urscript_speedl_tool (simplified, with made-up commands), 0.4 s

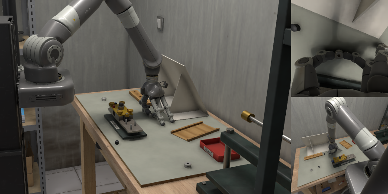R 48 690 1770, 2 100 -1, 63 -2 -77, 20, tips 0 -24 157, 30 114 166, 0 19 160, -30 115 165. Base. Camera 707, 1 32 95, 100 -3 0

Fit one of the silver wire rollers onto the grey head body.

speedl(in_tool([0.000, 0.002, -0.027, 0.00, 0.00, 0.00]), a=5)
rq_move(247)
set_thumb([0.000, 0.000, 0.000])
set_index([0.000, -0.013, 0.008])
set_middle([0.000, 0.000, 0.000])
set_ring([0.000, 0.000, 0.000])
set_base([0.000, 0.000, 0.000])
